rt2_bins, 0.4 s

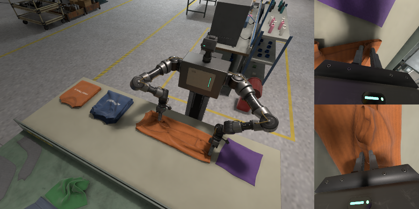R 394 -222 858, 49 10 -87, 87 -4 49, 14. L 505 265 848, 62 -6 -78, 79 7 61, 21. Base. Camera 1247 170 2016, -62 -31 -72, -46 89 2

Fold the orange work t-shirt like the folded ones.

0 127 128 129 128 131 128 203 127 128 129 128 128 128 204 128 128 128
